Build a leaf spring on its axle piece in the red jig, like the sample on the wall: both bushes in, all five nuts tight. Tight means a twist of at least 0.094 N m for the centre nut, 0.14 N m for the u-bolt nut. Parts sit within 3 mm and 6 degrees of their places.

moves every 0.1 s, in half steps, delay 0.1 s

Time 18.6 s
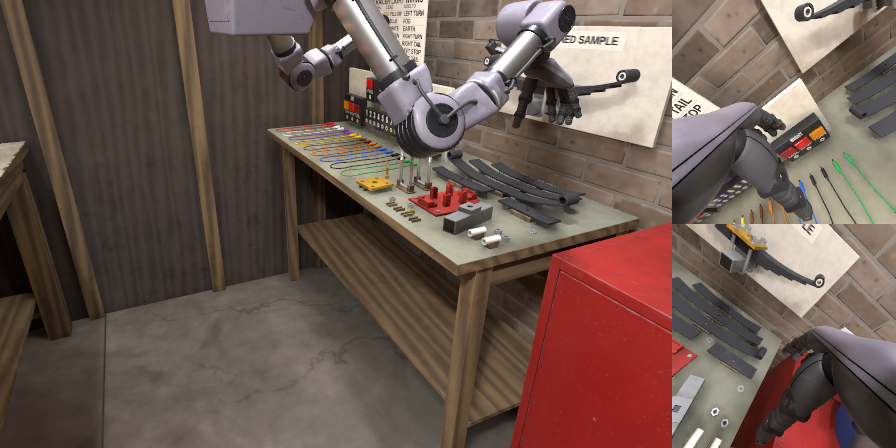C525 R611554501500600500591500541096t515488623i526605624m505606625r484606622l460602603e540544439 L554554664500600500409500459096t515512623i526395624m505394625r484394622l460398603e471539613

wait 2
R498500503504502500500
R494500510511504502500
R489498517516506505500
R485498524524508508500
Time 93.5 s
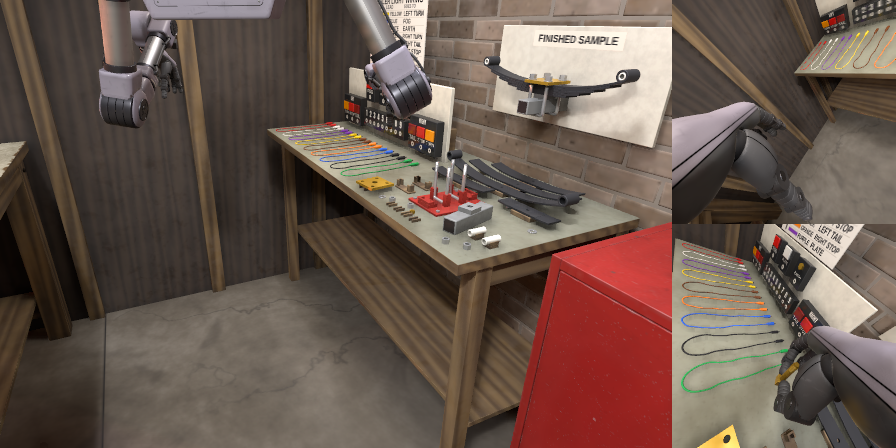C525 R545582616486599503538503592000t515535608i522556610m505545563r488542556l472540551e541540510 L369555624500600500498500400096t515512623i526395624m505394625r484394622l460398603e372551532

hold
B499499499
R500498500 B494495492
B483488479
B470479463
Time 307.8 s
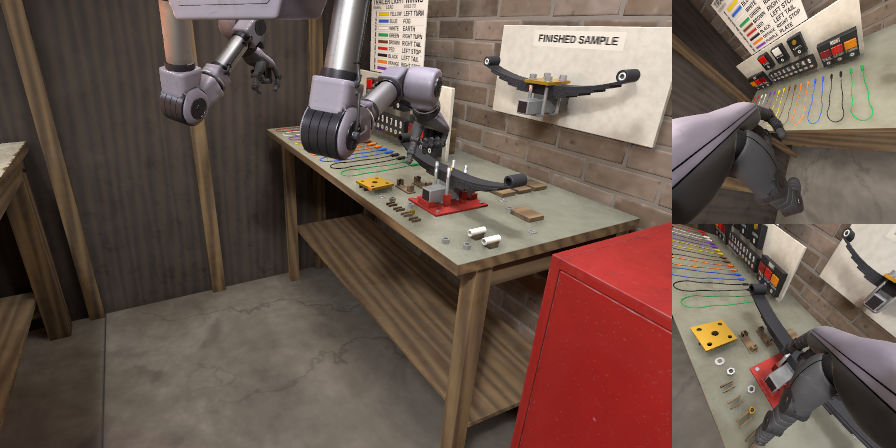C525 R550585543486599506553503585072t515488623i526605625m505544574r489540566l473538559e499549455 L435555617500600500459500409038t515490615i524418617m505457574r489460566l473462559e401551532

B456499583
B458500578
B460501575
B462501570
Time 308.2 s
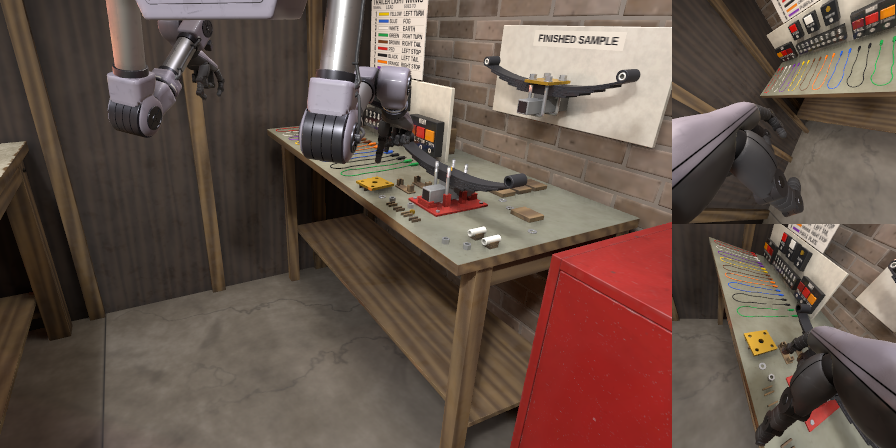C525 R528585546485599502532503595072t515488623i526605625m505544574r489540566l473538559e498549448 L400555592500600500480500402038t515490615i524418617m505457574r489460566l473462559e386551501

B465500565
B469500558
B473501551
B477501543
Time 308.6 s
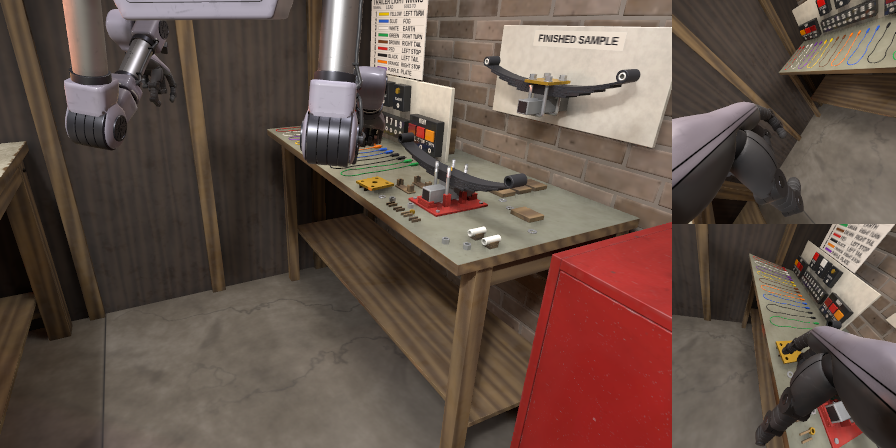C525 R512585545485599500516503599072t515488623i526605625m505544574r489540566l473538559e499549443 L377555568500600500498500400038t515490615i524418617m505457574r489460566l473462559e380551476

B481501536
B485501527
B490501519
B495500510
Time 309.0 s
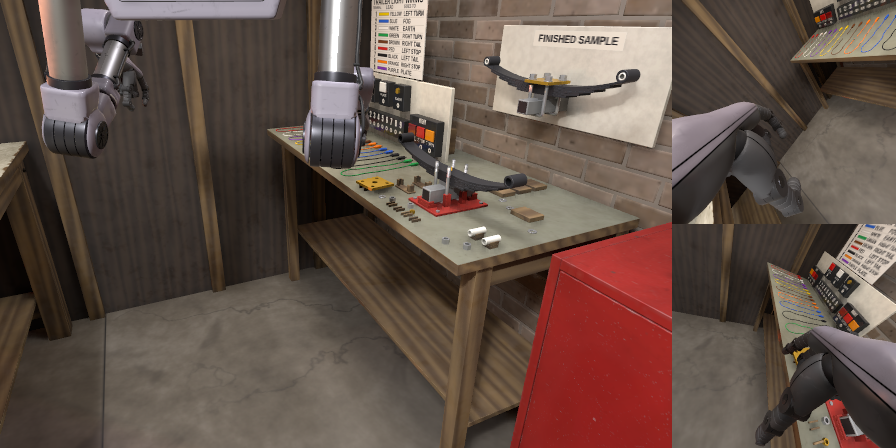C525 R504585543485599498507503600072t515488623i526605625m505544574r489540566l473538559e500549441 L368555555500600500506500400038t515490615i524418617m505457574r489460566l473462559e378551464

hold
hold
hold
hold
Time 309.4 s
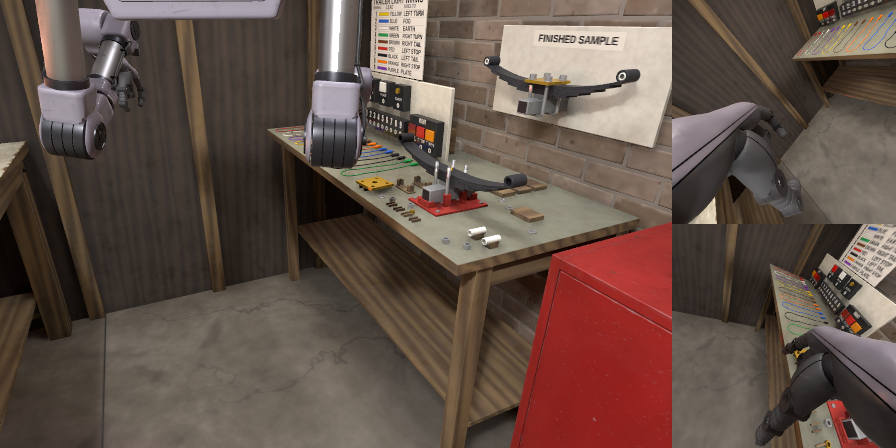C525 R503585544484599499507503600072t515488623i526605625m505544574r489540566l473538559e500549441 L367555554500600500507500400038t515490615i524418617m505457574r489460566l473462559e378551463

hold
R517510499501496498500t500503501i500497501
R537520497502492494500t500507502i499492502
R552526497504490490500t500503501i500497501
R554526496504490490500t500504501i500496500
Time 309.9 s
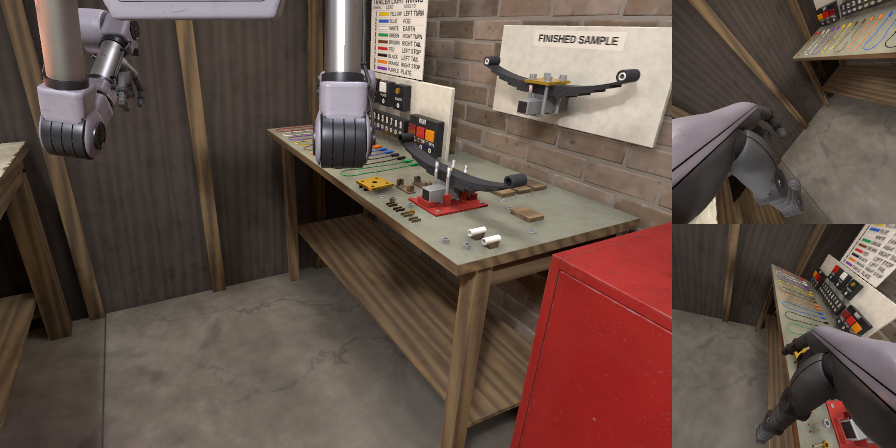C525 R508588543487599499503502600065t515492624i525600626m505544574r489540566l473538559e510549439 L367555554500600500507500400038t515490615i524418617m505457574r489460566l473462559e378551463

R553530495503490492500t500504500i500497499
R553530495504490490500t500506500i500496499
R553532495504488490500t500508500i500495500
R553530495504488490500t500509500i500494500
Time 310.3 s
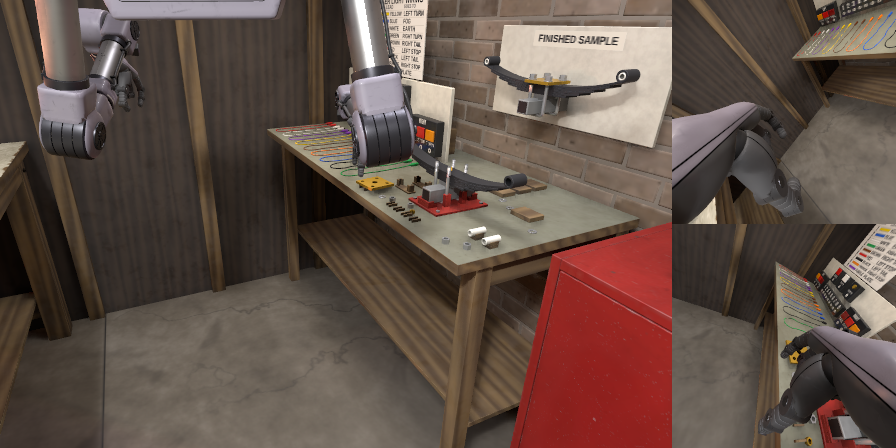C525 R520594542494600500496499600058t515497625i525596625m505544574r489540566l473538559e526545437 L367555554500600500507500400038t515490615i524418617m505457574r489460566l473462559e378551463

R553530498504488490500t500510500i499492500
R552530500504490490500t500510500i499490500
R552530500504490490500t500510500i499490500
R552530497502488489500t500504500i500494500
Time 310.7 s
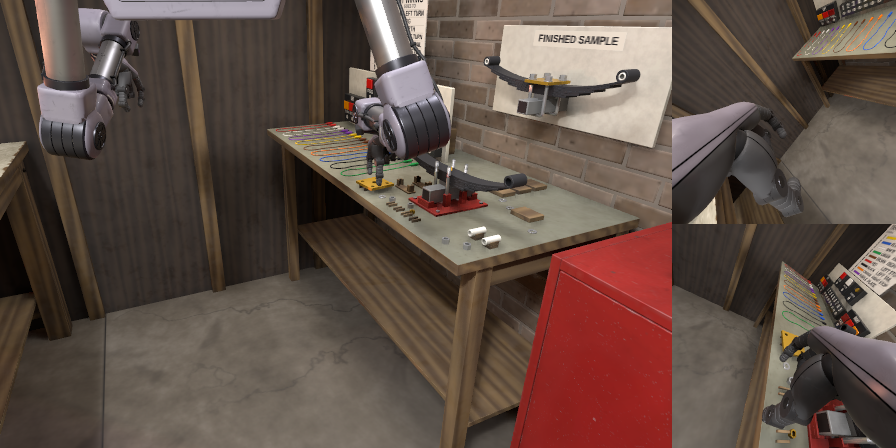C525 R529599542500600502488498599043t515507625i524587626m505544574r489540566l473538559e535542437 L367555554500600500507500400038t515490615i524418617m505457574r489460566l473462559e378551463

R553528495502488489500t501515498i499484498m500500497r500500498l500500498
R553526495504490490500t500499500i500499500m500499500r500499500l500500501
R554526496504490490500t500501500i500498500m500500501r500500501l500500501
R555526495504490490500t499499501i500499501r500500501l500500501
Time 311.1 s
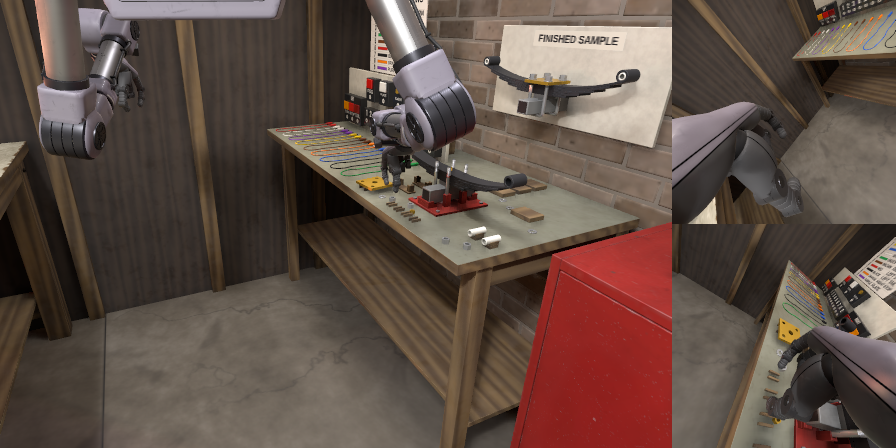C525 R542606541507600504479497598028t516517624i523576625m505543573r489540565l473538559e547537438 L367555554500600500507500400038t515490615i524418617m505457574r489460566l473462559e378551463

R554528496504488490500t499506500i499492500
R552534493503488492500t500510500i499490500
R535538496502494494500t500511500i500495500
R518540497500498496500t500505500i499495500
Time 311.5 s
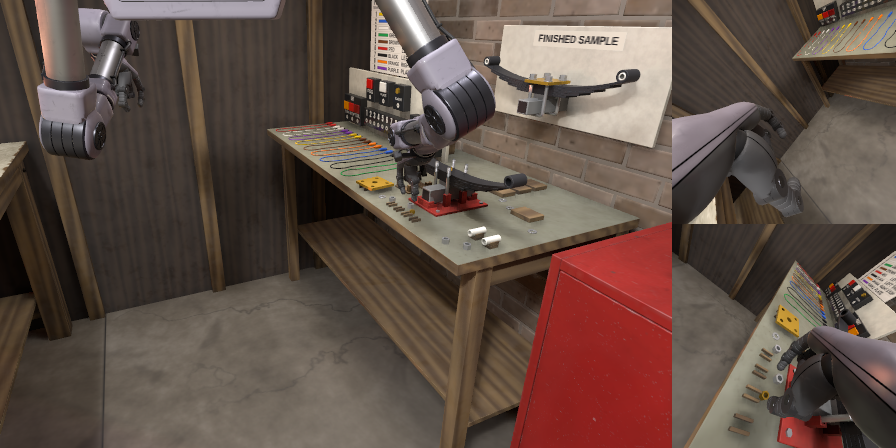C525 R553612540513599507471497596020t515522625i522569625m505544575r489540566l473538559e551535440 L367555554500600500507500400038t515490615i524418617m505457574r489460566l473462559e378551463

R503528499t500504500i500496500
R500512500t500506498i499493498m500500499r500500499
Rt502517495i499485495m500500497r500500497l500500498
Rt500501500i500499500m500499500r500500501l500499500
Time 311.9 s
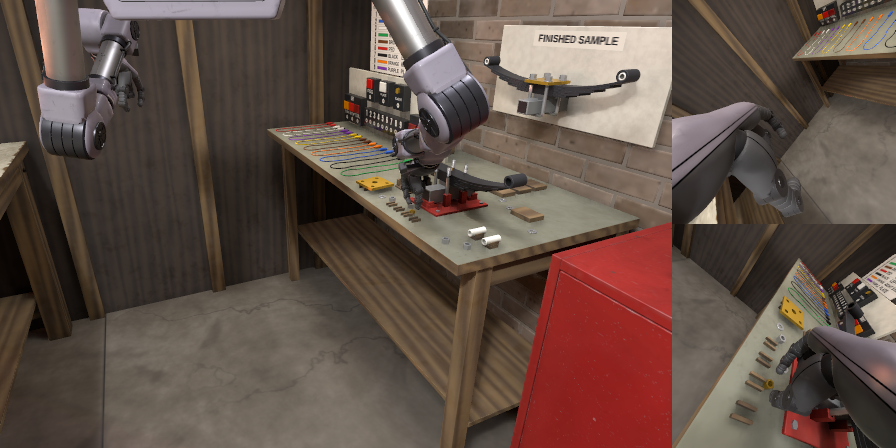C525 R554617540514599507471497596009t515529624i522562624m505544574r489540566l473538559e549537441 L367555554500600500507500400038t515490615i524418617m505457574r489460566l473462559e378551463

Rt501505499i500496499m500500499r500500499l500500499
Rt499492502i501508503m500500502r500500502l500500501
hold
Rm500500501r500500501
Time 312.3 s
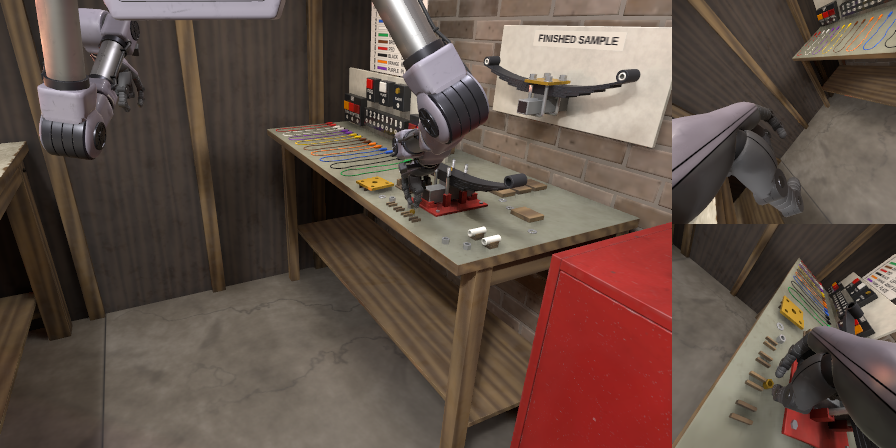C525 R554617540514599507471497596004t516533623i522560624m505544574r489540565l473538559e549537441 L367555554500600500507500400038t515490615i524418617m505457574r489460566l473462559e378551463

hold
hold
R499506502502482501500
R498512503502466501500
